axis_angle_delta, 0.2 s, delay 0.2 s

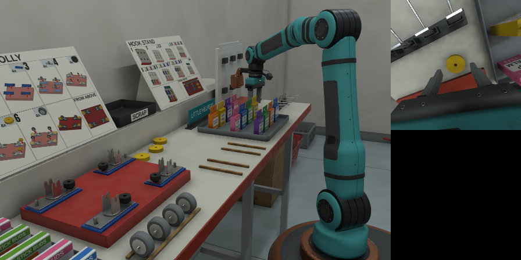R 515 -466 50, 0 0 -100, 22 97 0, 66. Base. Camera 38 1196 447, 41 -86 -30, -90 -43 -2

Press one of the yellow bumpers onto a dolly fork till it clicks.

position: 0.0 0.1 -3.3
